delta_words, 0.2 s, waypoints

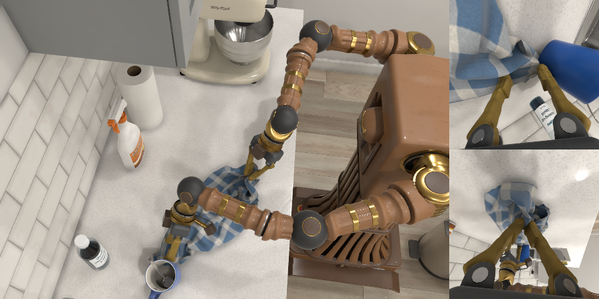R 82 1036 538, -37 88 -30, 63 0 -78, 3. L -143 1086 332, -31 85 -43, 7 -43 -90, 48. Camera 1118, 0 86 51, 100 0 0

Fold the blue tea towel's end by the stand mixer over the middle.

R left 3 down 2 near 2 tipaway 0 open 3 L down 18 away 4 tipright 1 close 10
